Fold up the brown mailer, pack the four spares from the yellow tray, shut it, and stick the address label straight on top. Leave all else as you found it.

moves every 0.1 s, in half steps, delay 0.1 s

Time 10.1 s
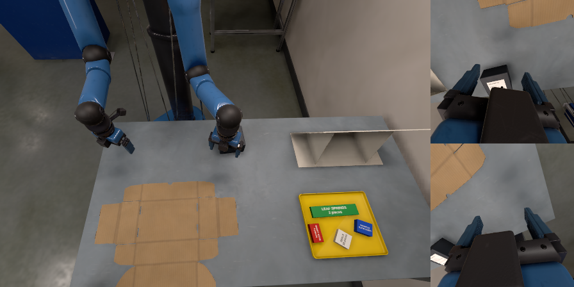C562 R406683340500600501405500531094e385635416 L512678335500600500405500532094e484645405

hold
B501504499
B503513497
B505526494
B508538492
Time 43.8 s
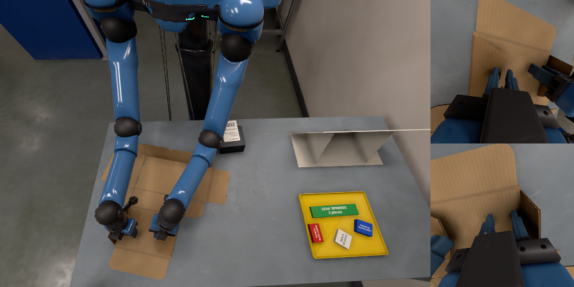C562 R417721261496598480402500518039e417666352 L448715260464590475407468517018e499678346

hold
hold
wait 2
L504486494499500494508
L510468493499500487514
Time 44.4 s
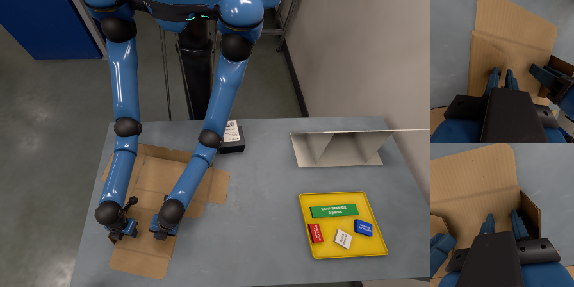C562 R417721261496598480402500518039e417666352 L448715260465590475407469517018e498677346

R505514502 L522462490496500482500
R505506502 L533466490496500476516
R505486502 L543476489495500474500
R503460501 L549480491496500476500
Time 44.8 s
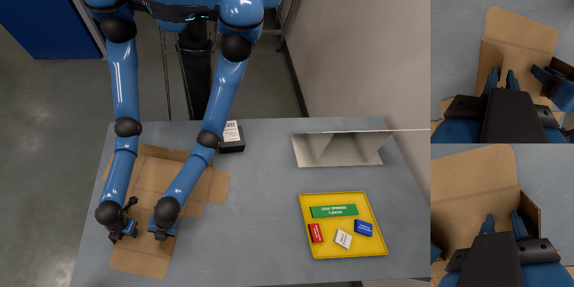C562 R417721261496598480402500518040e418667352 L453708258477593473403481518029e497675345

R500434500 L543462494498500486500
R499424503 L532444494
R486426504 L518460496499500498500
R476434504
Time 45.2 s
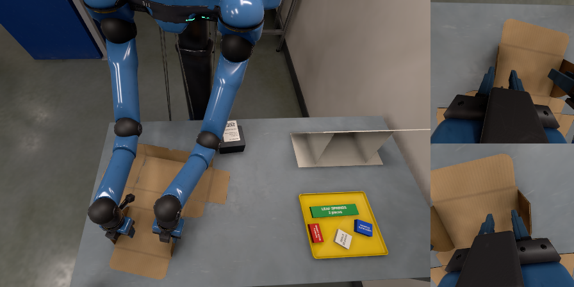C562 R418708261496598480402500518040e418665351 L462700256488595471402493518034e497673342

R483460501 L498500501
hold
L500500500
R501500502
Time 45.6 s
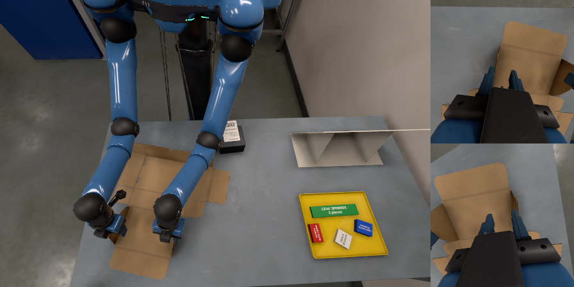C562 R414699261496598480402500518040e416664350 L462698256488595471402494518034e497673342

hold
L500498500
R500492500e500492500 L500492500e500492500
R500478500e500478500 L500478500e500478500
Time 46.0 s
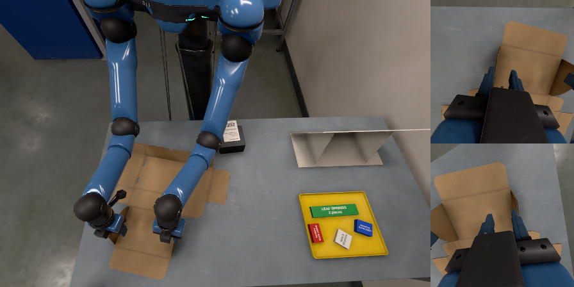C562 R414699262496598480402500518040e416663350 L463698256488595471402494518034e497672342

R500464500e500466500 L500464500e500464500
R501454502e500460500 L501454502e499458498
R499448503e499458498 L499448503e499456498
R500454500e499458498 L499454503e499458498
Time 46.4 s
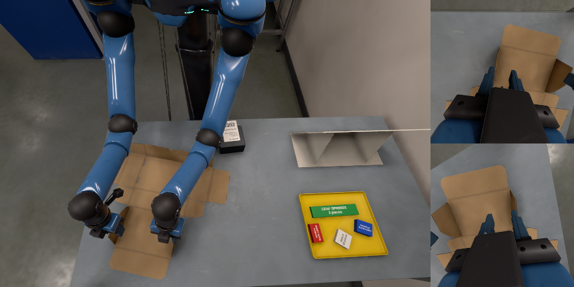C562 R414690262496598480402500518040e416654350 L463689256488595471402494518034e497664342

R500460500e500460500 L500460500e500460500
R500462500e500462500 L500464500e500462500
R500462500e500462500 L500462500e500462500
R501460502e500462500 L501462502e500462500
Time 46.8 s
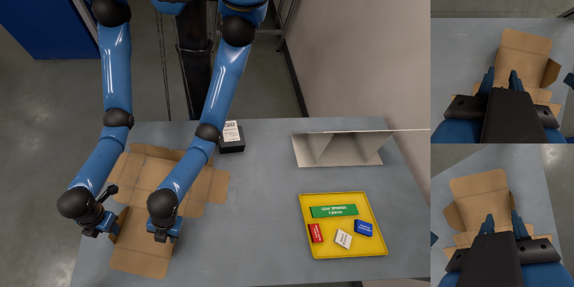C562 R414681261496598480402500518040e416645350 L462680256488595471402494518034e497655341

R501460502e500462500 L501460502e500460500
R500462500e498462501 L501462502e500460500
R500464500e498462501 L500464500e501462502
R500472500e499464503 L500472500e501464502
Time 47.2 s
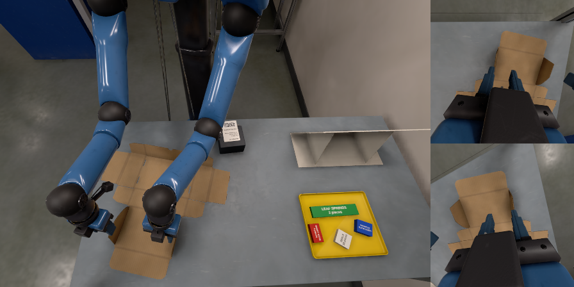C562 R414672261496598480402500518040e416637350 L463671256488595471402494518034e497646342

R500484500e499478503 L500484500e502476504
hold
hold
R500500500
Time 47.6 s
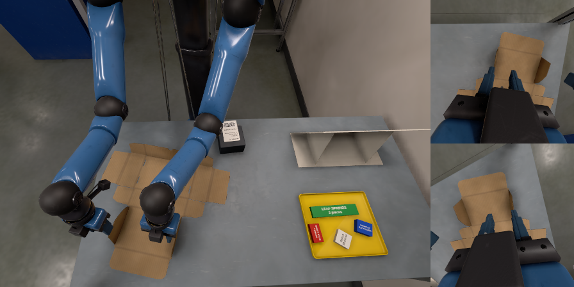C562 R414670262496598480402500518040e416634350 L463669256488595471402494518034e497643342

hold
hold
R504504514500492500500 L503512507502500499500
R508516532503480501504 L506538517504500500503
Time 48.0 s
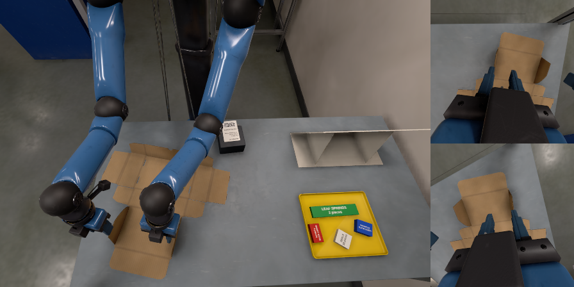C562 R414670262497598480401500517040e416635351 L463669256488595471402494518034e497644342

R514532551503468503500 L510568526508500499500
R520544570506456504500 L514590535510500498500
R523554586506446504500 L516598536510500498500
R527560593507440506500 L516598536511500500503
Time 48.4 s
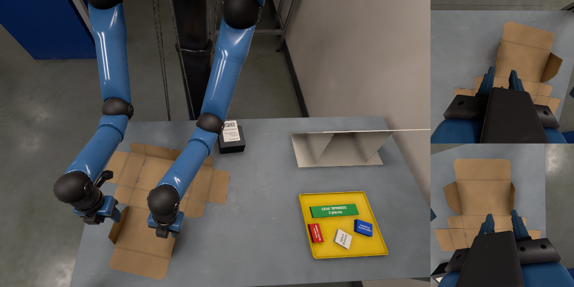C562 R417676272499598483400498494042e417644359 L464683261489596476402493518034e499648347

R530564601509436505500 L511582530511500500495
R530562601509436505500 L508558523508500499500
R530562601509436505500 L506532513
R530564601510436507500 L502512505500502500505
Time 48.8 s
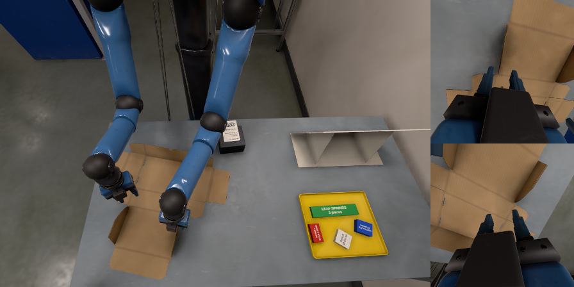C562 R424692296502599489418496443044e418661381 L467702268490598484402493517037e502653352

R527564600510436507500
R525564600509436505504 L500498500500500500500
R522558593506442504500
R521550581506450504500
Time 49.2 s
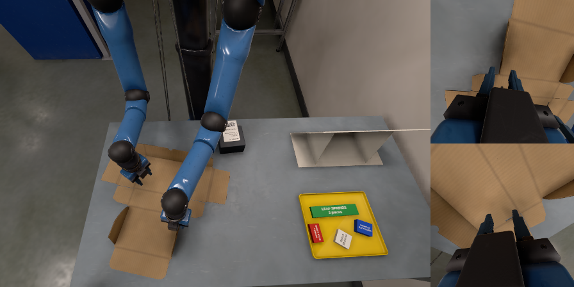C562 R430704316502600496450497414044e419667396 L468702268490598484402493518032e502653352

R515540563506460504500
R512528545505472502504
R508516527503484501497
hold
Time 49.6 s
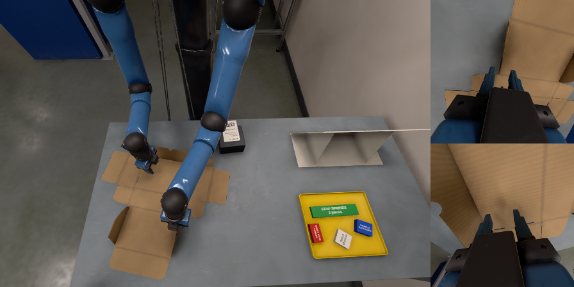C562 R433714331500600500480500402048e418670409 L467702268490598484402493518032e502653352

R501500502500498500500
hold
hold
hold
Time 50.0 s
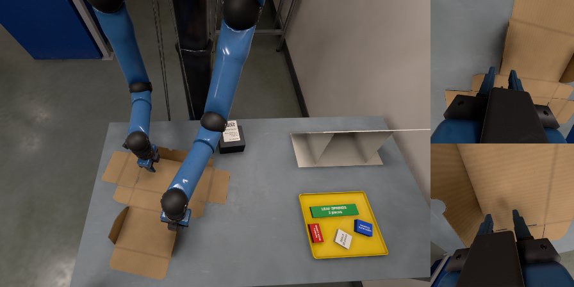C562 R434714332500600500482500402045e418670409 L467702268490598484402493518032e502653352

R498516501 L501524502501500502503
R496532502 L501548502502500504496
R499534503 L502552504502500504500
R500528500 L501544502500500504468
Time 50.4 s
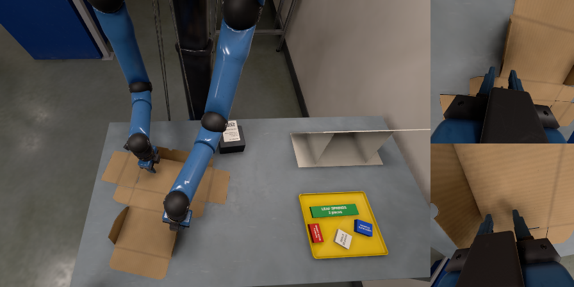C562 R433720332500600500482500402045e418671410 L468710269488598485402491518033e503654353

R500522500 L501526502
R500518500
R500520500
hold
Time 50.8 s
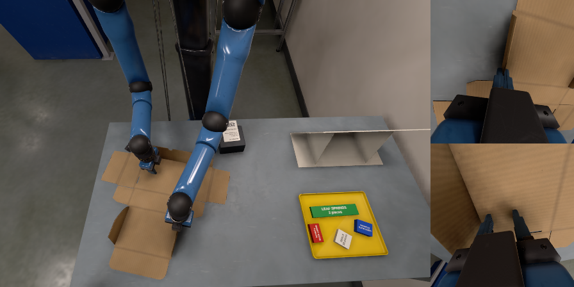C562 R433721332499600500482500402045e418670410 L468713269487598484402490518002e503654353

hold
L500498500499500507500
L503494501497500519500
L507490501501500530500
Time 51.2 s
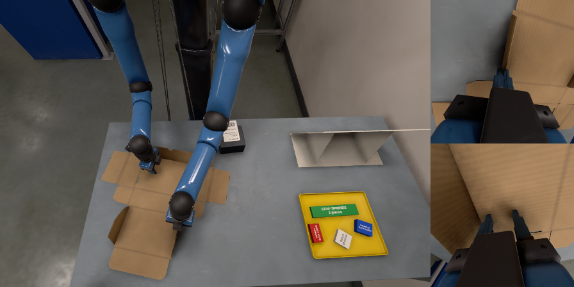C562 R433721332499600500482500402045e418671410 L468713269480596482403483519002e505656355

L511488500505502540500
L511486500507502545500
L512484501511502548500
L510480502513502544500
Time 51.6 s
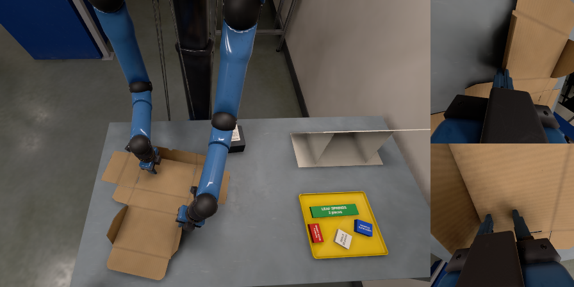C562 R433721332499600500482500402045e418671410 L470711269453587485412456519002e511658356

L508478503514502540500
L505474506514502531500
L505470511516502521500
R500520500502502499500 L503468516515502513500
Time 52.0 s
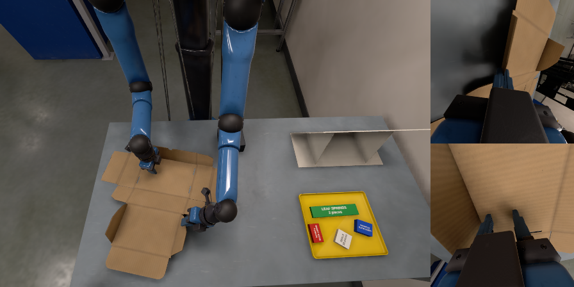C562 R433721332500600499483499401045e418671411 L473706271432573492427433515002e518657354

L503468521513502509500
L501468526511502506500
L503470531510502502500
L505472540505500502500
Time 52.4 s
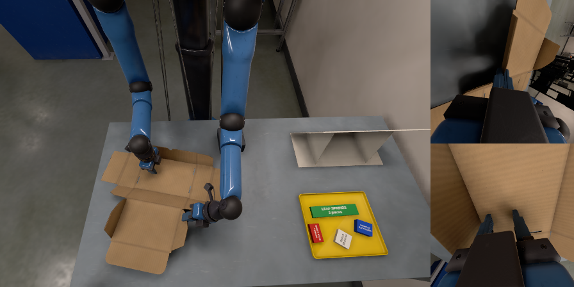C562 R433721332500600500483500401045e418671410 L474700276430571495429431513002e519660358

L503474547500500504500
L504480553496502506500
L506488557496502506500
L505498559497502503500
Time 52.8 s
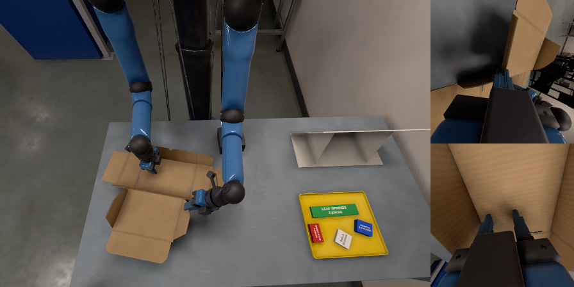C562 R434721332499600500483500401045e418671410 L476696284429570490430431516002e520664367

L505508559501502502500
L504520557
L501530552
L501536546
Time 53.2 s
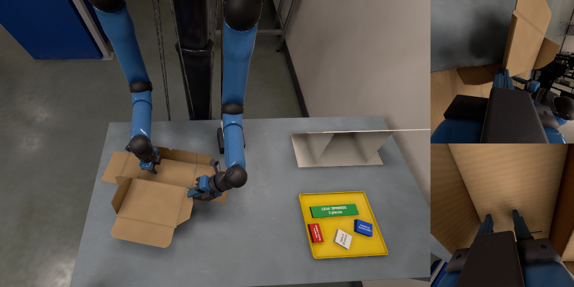C562 R434721332499600500483500401045e418671410 L478697296428568489431430518002e521669380

L501540537
L499540527
L497538519505500498500
L497532512
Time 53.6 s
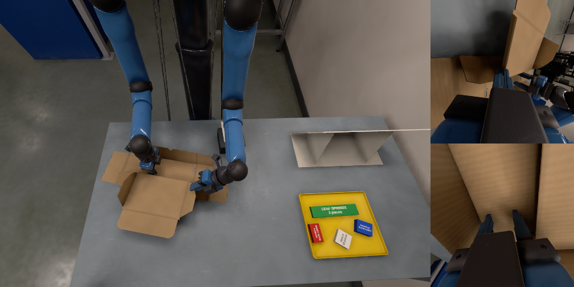C562 R434721332499600500483500401045e418670410 L480703303427568490432429517002e521670388

L494524507
L490504498499500483500
L485484485494500468500
L478468470491498456500
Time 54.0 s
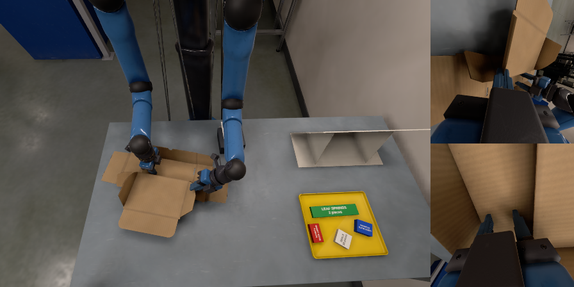C562 R434721332500600500483500401045e418671410 L479702303436576489424438518002e520670387

L474462457490498448500
L470468448488496440500
L467478447489496437500
L469490450489496437500
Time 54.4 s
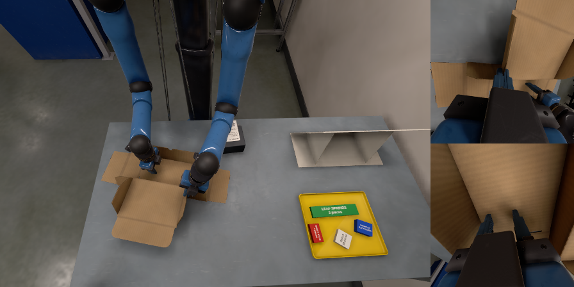C562 R433721332500600500483500402045e418671410 L474694294470593481405474519002e515668379

L473498460490496443500
L483504477494498468500
L491508491
hold
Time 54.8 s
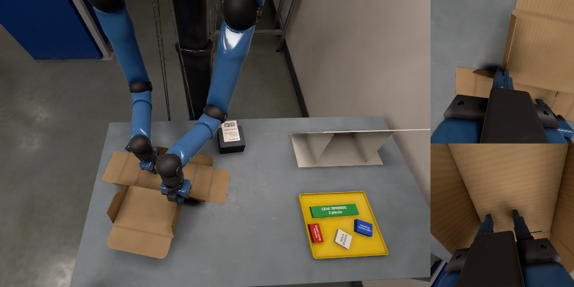C562 R433721332500600500482500402045e418671410 L470693288503597475402508517002e503663369

hold
R498504501
R498488501
R500464500 L498508501500500500500
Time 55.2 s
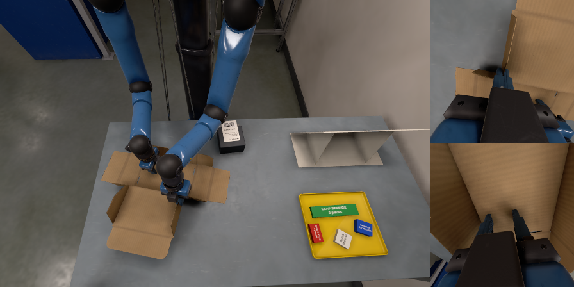C562 R433721332500600501482501402045e418671410 L470694287503597475402507517002e503663369

R498448496500500500494
R476450480497500497500
R451456459496500495485
R432454441495500494500
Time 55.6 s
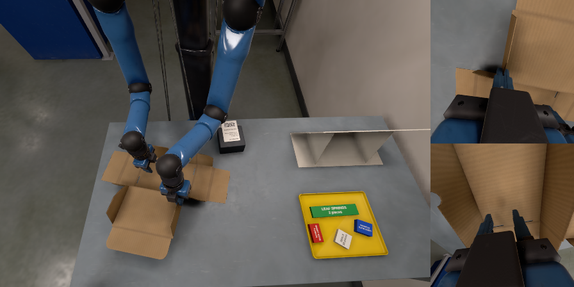C562 R428710328502600498482499402045e418670406 L470693287503597474402507517002e503663369

R419448431493500494476
R414444427492500493500
R414444425492500493490
R413450423492500493500
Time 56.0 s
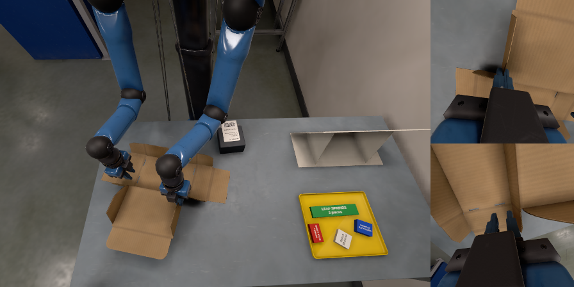C562 R412699314507600494482495402014e414667395 L470693287503597474402508517002e503663369

R417466428492500493497
R442520449493502494500
R470574472494502496500
R491584489
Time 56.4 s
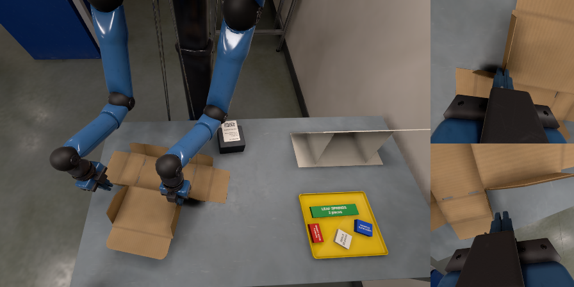C562 R397698301513599489481491402006e406661383 L470694287503597474402508517002e503663369

R499566503497500499500
R502536530
R503506556
R511492563
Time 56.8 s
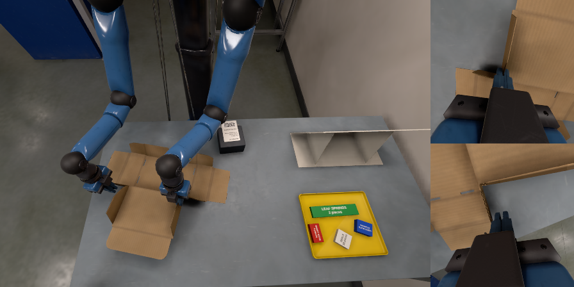C562 R396709306513598487481490402006e407665390 L470694287503597474402508517002e503663369

R521490561
R538494551
R554496542
R566496530
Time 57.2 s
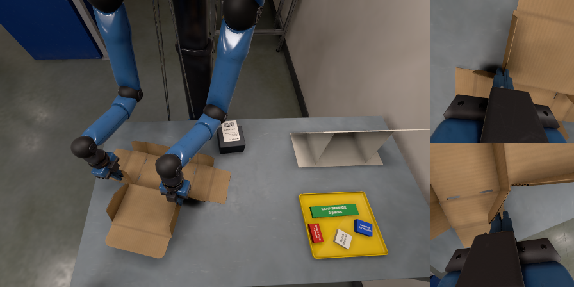C562 R404707317513598487481489402005e411669401 L469694287503597475402507519002e503663369

R568498515
R564500500
R558500487
R550502475
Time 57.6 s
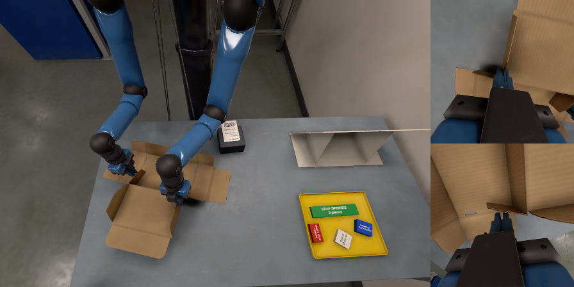C562 R418707318513598487481490402006e414669403 L470694287503597474402507518002e503663369

R544504467
R534502458
R522502457
R511502471
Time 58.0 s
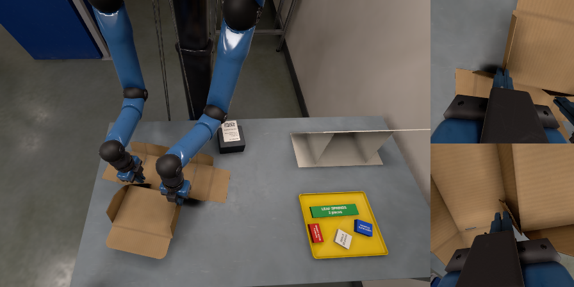C562 R426708310513598488481490402005e416667395 L470694287503597474402507517002e503663369

R501500493
R491492524
R475482546
R455468546
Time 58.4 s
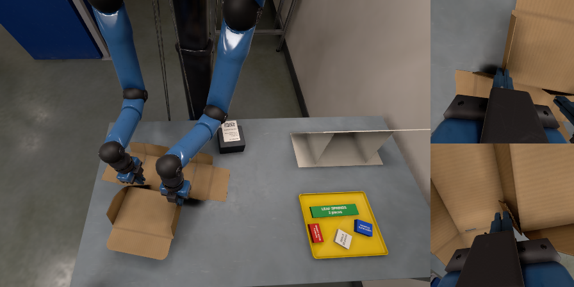C562 R423706314513598487481490402006e415668399 L470694287503597474402507517002e503663369

R442460533
R462474517
R487492506
hold
